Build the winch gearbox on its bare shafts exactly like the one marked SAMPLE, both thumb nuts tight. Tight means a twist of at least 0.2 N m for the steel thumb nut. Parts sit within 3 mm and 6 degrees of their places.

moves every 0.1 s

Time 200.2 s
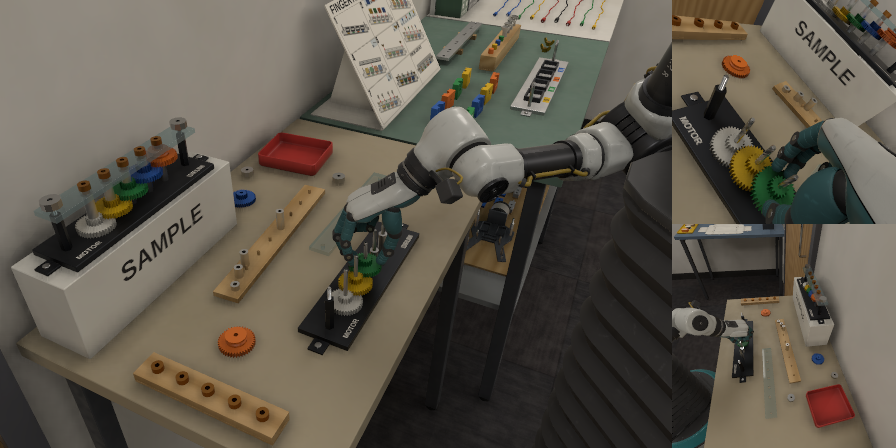C537 R513640418494600494400494503028t516525625i524568626m506568625r490540566l478540558e618602443

Rr500500501
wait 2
R500497498l501500501
R500494498
R499489498
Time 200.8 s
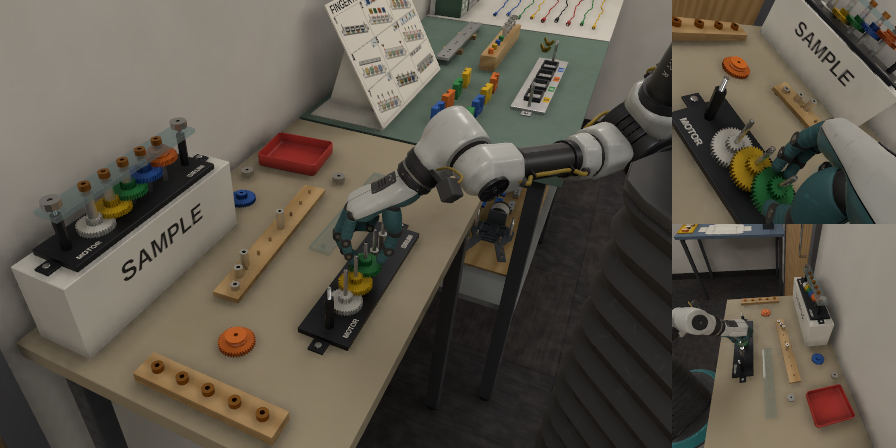C537 R514639418494600494400494503028t516525625i524568626m506568625r490540566l479539560e617602443

R499484499
R499479499
R499476500
R496476505
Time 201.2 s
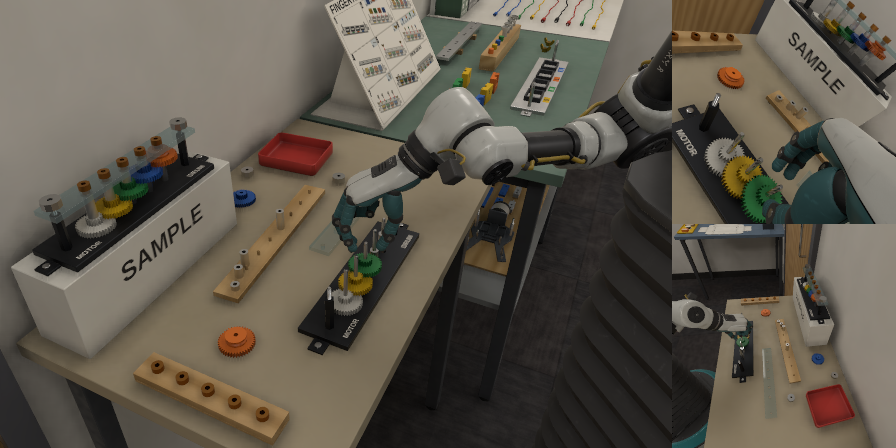C537 R513632418493600494400494503028t516525625i524568626m506568625r490540566l479539560e615600447

R492478512
R485485520
R479493526500501500500
R475498530500505500500
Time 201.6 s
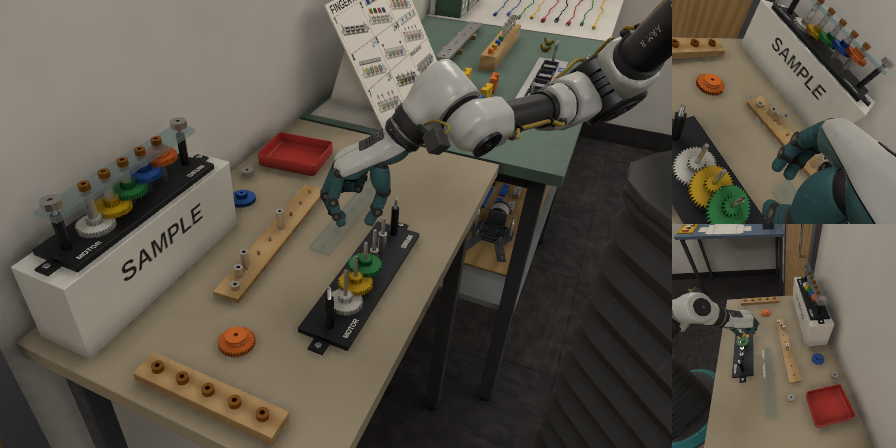C537 R508626426493600494400494503028t516525625i524568626m506568625r490540566l479539560e607588464

R475500532501508499500
R474500533501509499500
R473500534501509500500
R472500536501509500500
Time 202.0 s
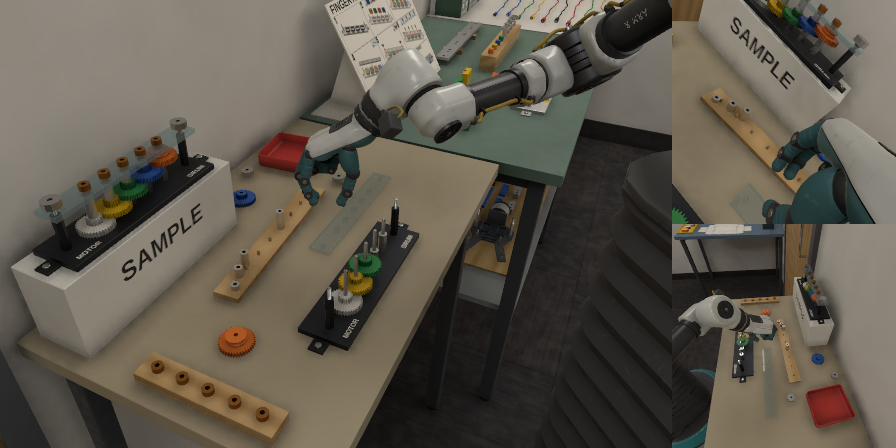C537 R497626440494600495401495515028t516525625i524568626m506568625r490540566l479539560e599581470

R470500538501510500500
R470500538501510500500
R470500536502510500500
R470500532502509500500
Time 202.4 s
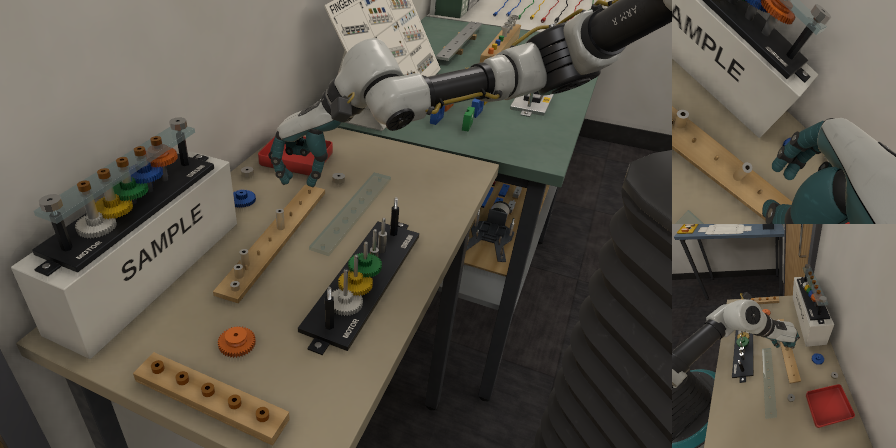C537 R485627457494600497404495529028t516525625i524568626m506568625r490540566l479539560e591582467

R467501530501509500500
R465502527501509499500
R464503523502509499500
R465503519502509500500
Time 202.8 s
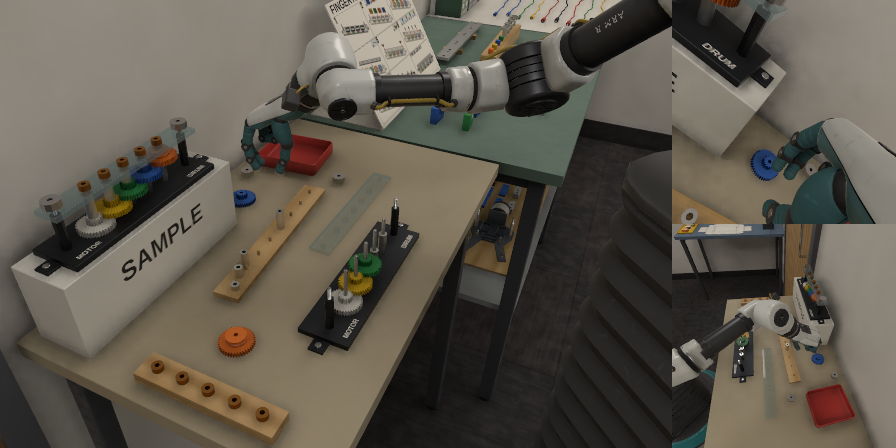C537 R470628469496600498409497541027t516525625i524568626m506568625r490540566l479539560e576586456

R467505517502508500500
R472511513501505500500
R478517509
R488521504
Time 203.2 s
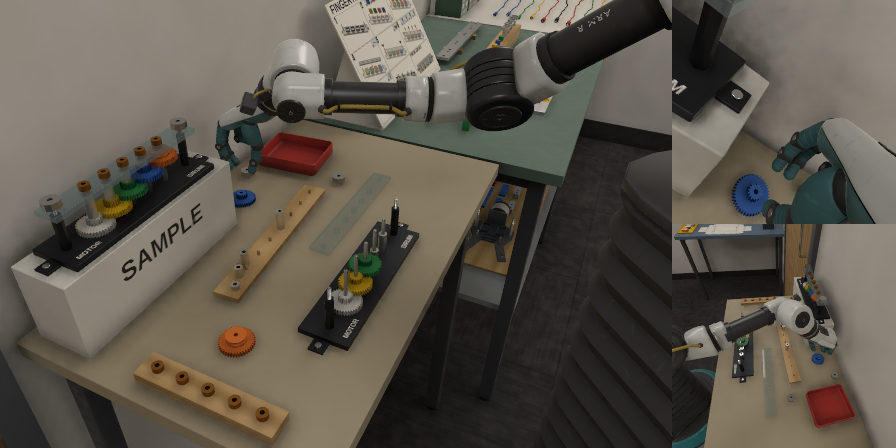C537 R458633475496600499412497548027t516525625i524568626m506568625r490540566l479539560e560584444

R496521500
R501519499
R501515498
R501510498
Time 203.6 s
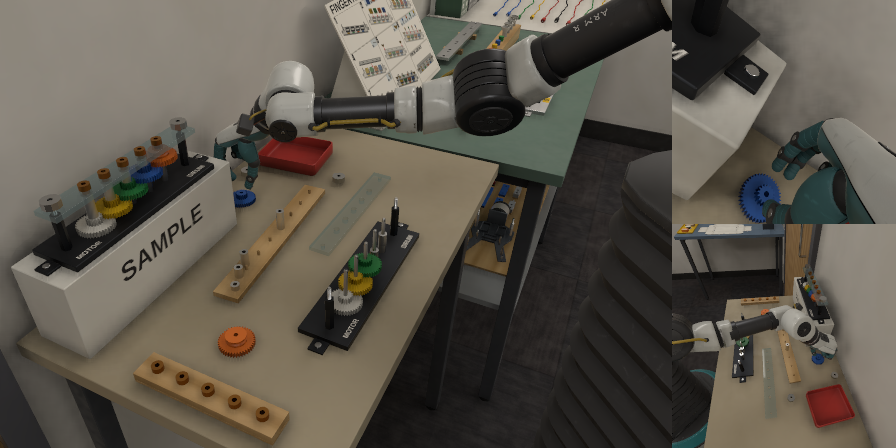C537 R457642476496600500412496548027t516525625i524568626m506568625r490540566l479539560e556583440

R502506497
hold
hold
hold
hold
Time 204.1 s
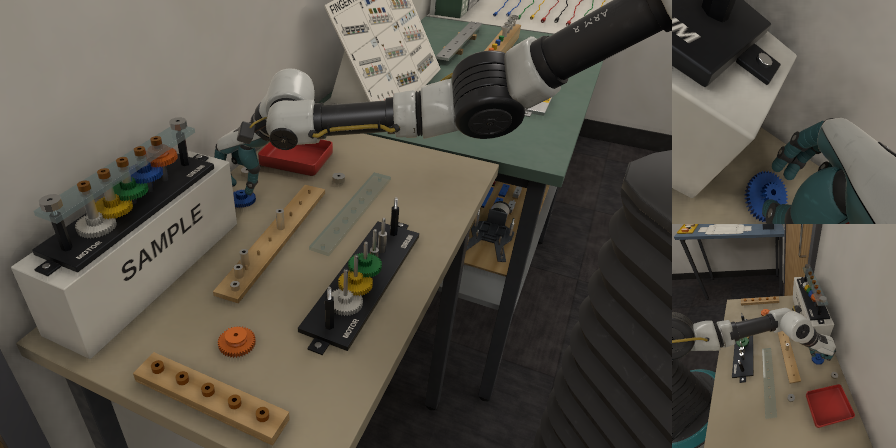C537 R457644475496600500412496548027t516525625i524568626m506568625r490540566l479539560e556584439

hold
R503497500
hold
R503497500
hold
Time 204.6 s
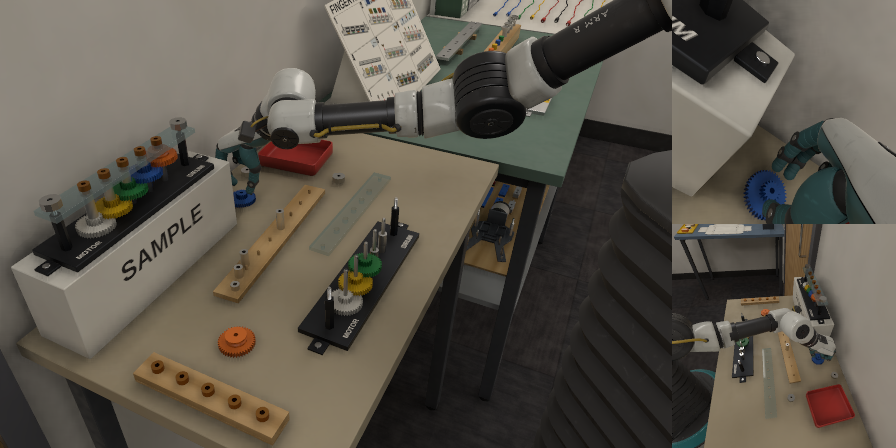C537 R457644476496600500412496548027t516525625i524568626m506568625r490540566l479539560e557584439

hold
hold
R501498499
R501499499
R501501499
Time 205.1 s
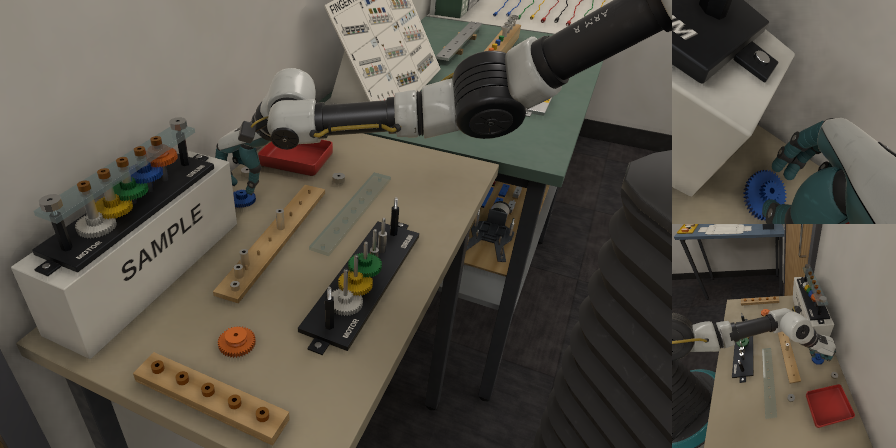C537 R457644476496600500412496548027t516525625i524568626m506568625r490540566l479539560e557584439

R501503500
R501504500
R501503499500501499500
R501503499
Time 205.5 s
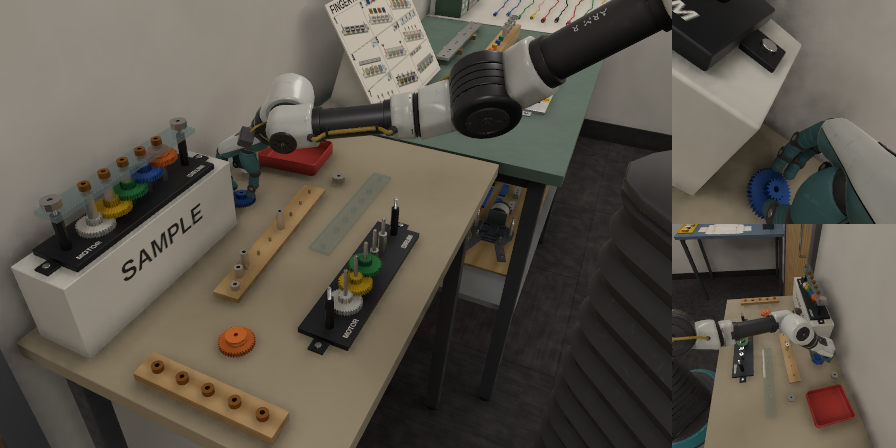C537 R457646476497600500412497548027t516525625i524568626m506568625r490540566l479539560e555583438

R501502499
hold
R502499499
hold
Rt499501500
hold
Rt499502500i500498500m500499500
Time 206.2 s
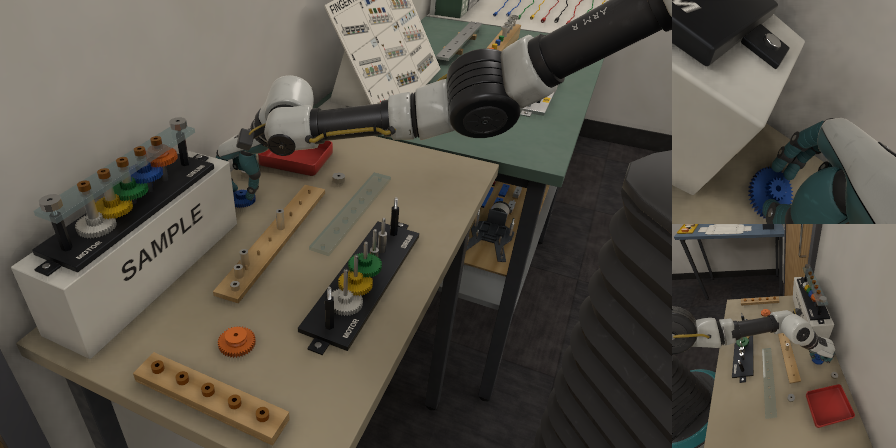C537 R457647476497600500412497548027t515526625i524568626m506568625r490540566l479539560e554582437

Rt500506500i500494500m500495500
hold
Rt500506500i500494500m500495500
Rt500505500i500494500m500495500
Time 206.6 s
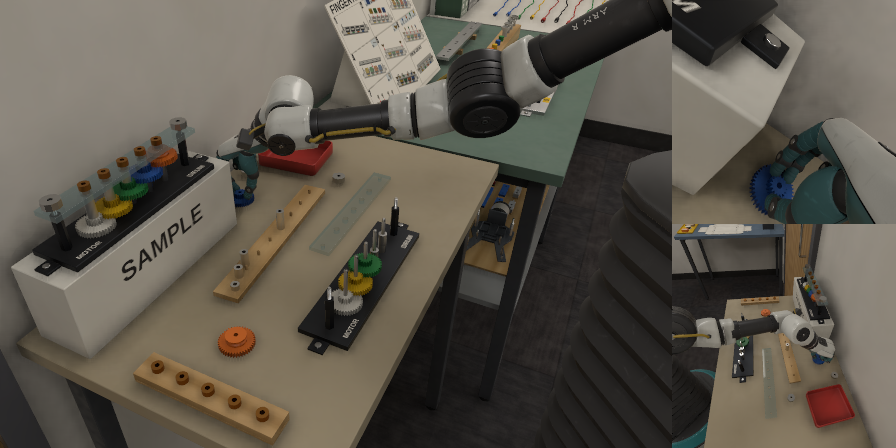C537 R457647476497600500412497548015t515532625i524562626m506563625r490540566l479539560e554582437

Rt500505500i500494500m500495500
Rt500505500i500499500m500495500
Rt500504499i499497499m500498499
Rt500508497i499495498m500497498r500500498l500500498
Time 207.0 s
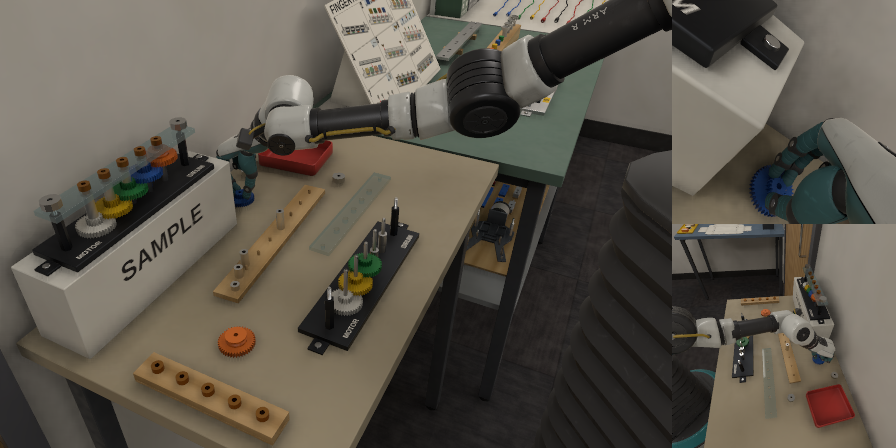C537 R457647476497600500412497548012t515533625i524560626m506561626r490540566l479539560e554582437

Rt501510496i499493497m500496497r500500497
Ri499494498l500500497
Rt501510497i499494498m500495498r500500497
Rr500500497l501500498
R502500499l501501498
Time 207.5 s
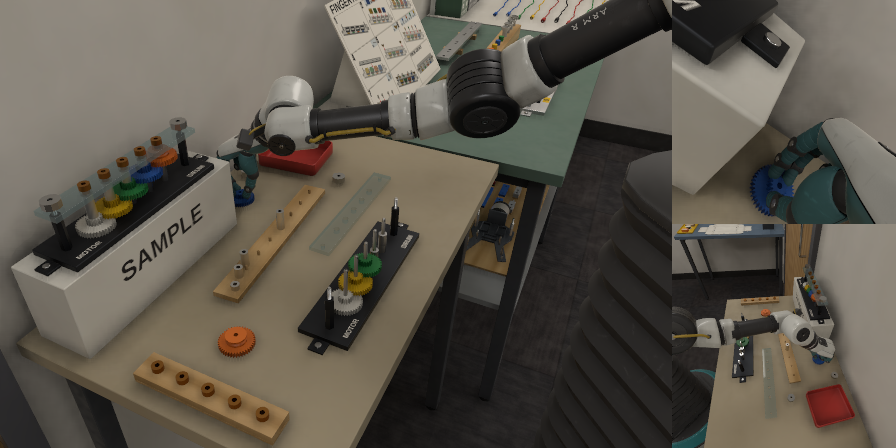C537 R457647476497600500412497548010t515534624i525559625m507560625r490540562l479539556e554582437

R501501499r500500497l501501498
hold
R502502499r500501497l500500498
hold
R502503499r500501498l500500498
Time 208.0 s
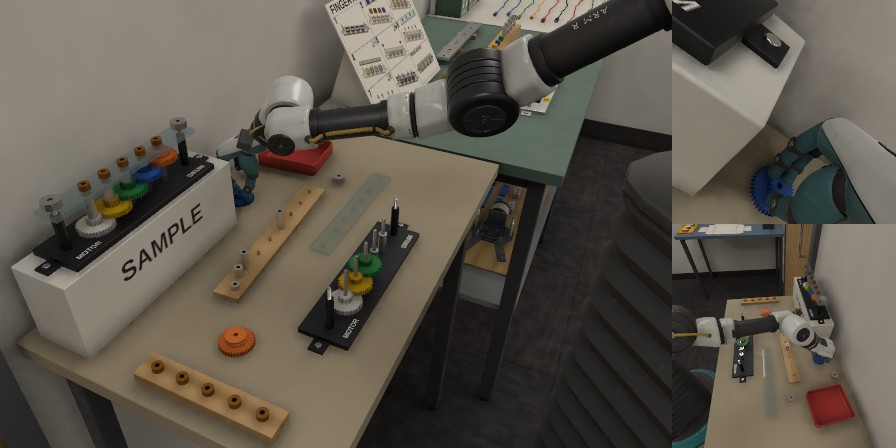C537 R457647476497600500412497548010t515534624i525558625m507560625r490541558l479540553e553582437

hold
Rr500501498l500501498
hold
hold
R502501499r499502499
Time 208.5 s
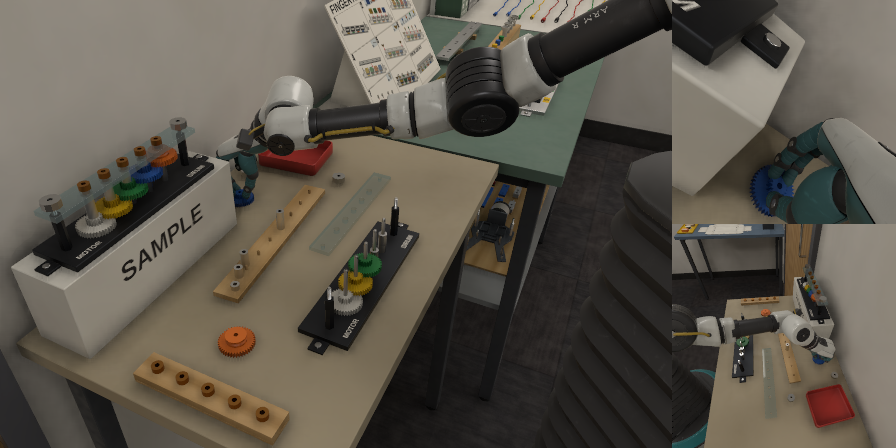C537 R457647476497600500412497548010t515534624i525558625m507560625r490542556l478541551e553582436

R502499499
R502494499
R502488499
R501482499
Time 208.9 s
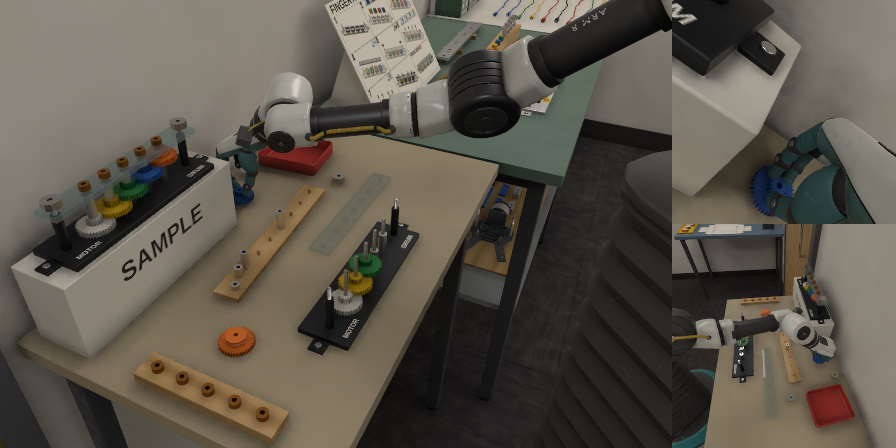C537 R457645476497600500412497548010t515534624i525558625m507560625r490543556l478541551e554583438

R501478499
R502475499
R501472500
R502471500
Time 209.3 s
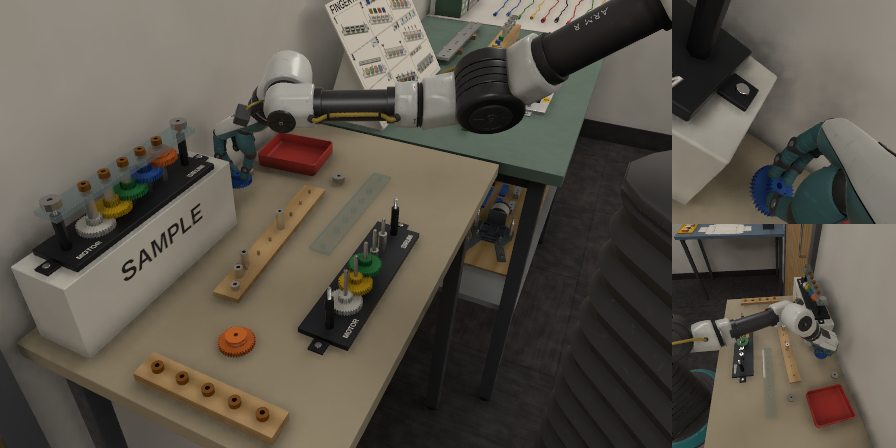C537 R456635476497600500413497548010t515534624i525558625m507560625r490543556l478541551e557583441

R504470499
R512472495
R521476491
R530485487
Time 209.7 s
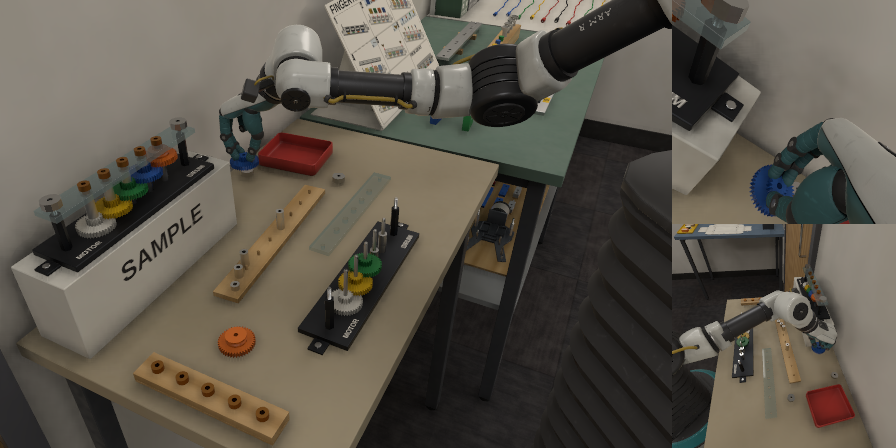C537 R462625474496600500413497548010t515534624i525558625m507560625r490543556l478541551e564584448

R534492484
R536497481
R535499478
R533499476
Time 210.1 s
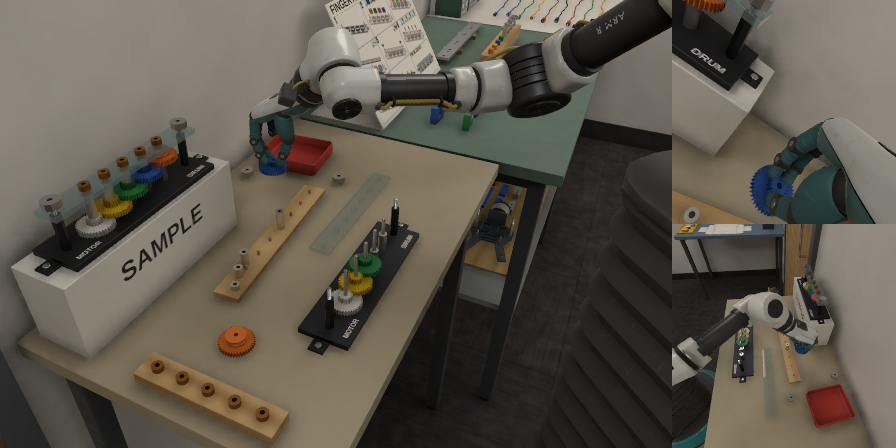C537 R476625466496600500413497548010t515534624i525558625m507560625r490543556l478541551e579586458

R533499475
R532499472
R530499471
R530499471
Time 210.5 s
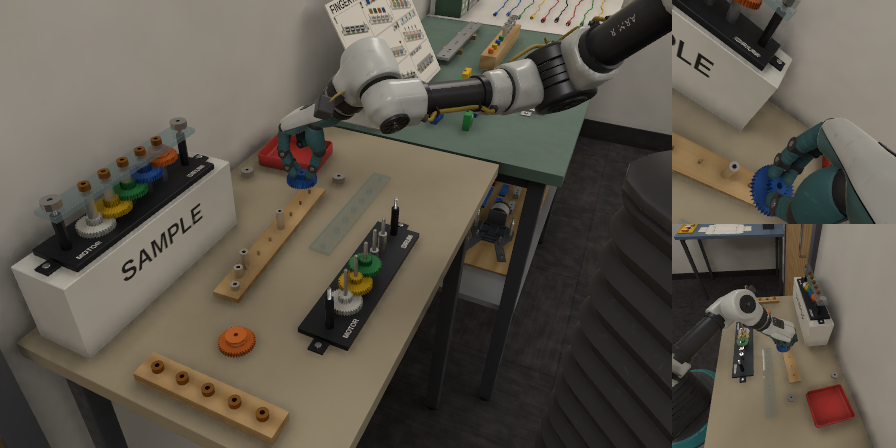C537 R489625455496600500413497548010t515534624i525558625m507560625r490543556l478541551e590586462

R529499472t502510498
R528499472
R526499472499499499500
R526499473
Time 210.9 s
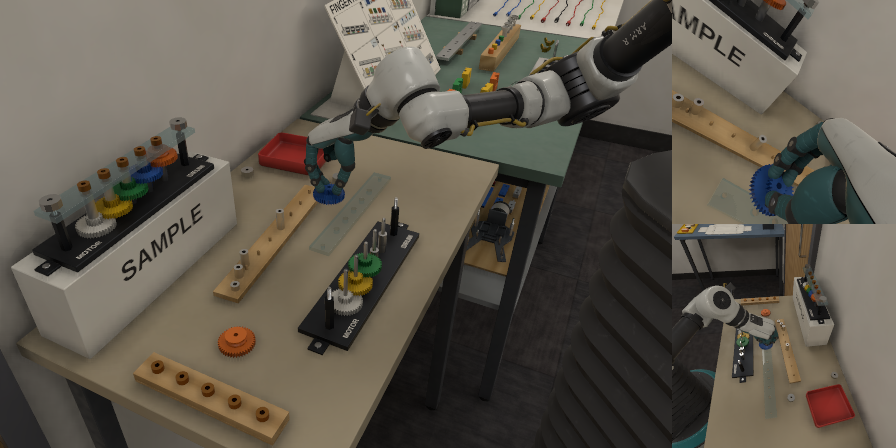C537 R500624443497600500412497548010t516534625i525558625m507560625r490543556l478541551e598590461

R525500475
R523500476
R521500478
R519499479
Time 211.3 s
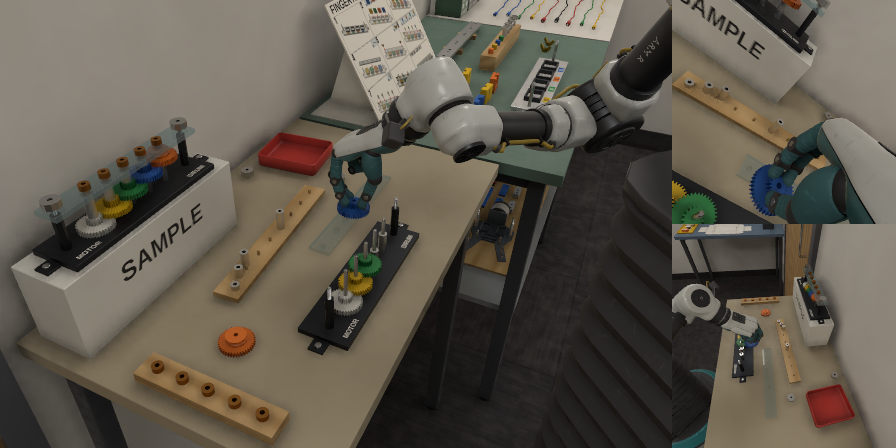C537 R510625434497600499412497548010t516534625i525558625m507560625r490543556l478541551e605597452

R518498481
R515498482
R513499485
R509502488
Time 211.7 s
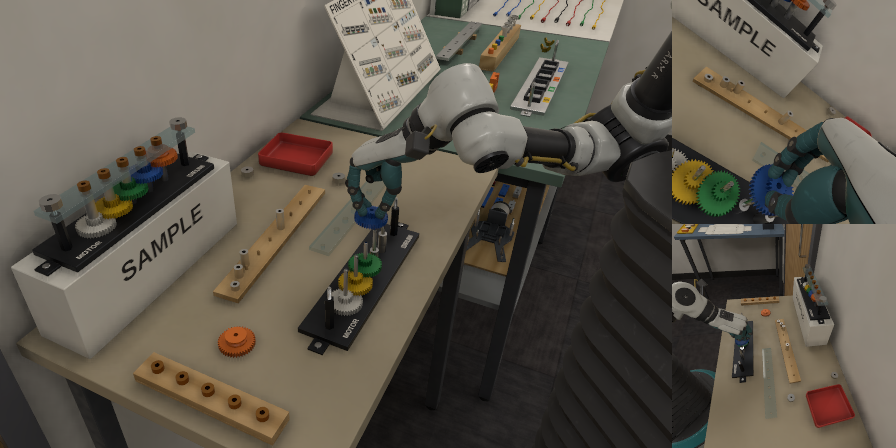C537 R516625428497600499412498548010t516534625i525558625m507560625r490543556l478541551e611604441

R506505492
R503505495
R501504498
R500502499
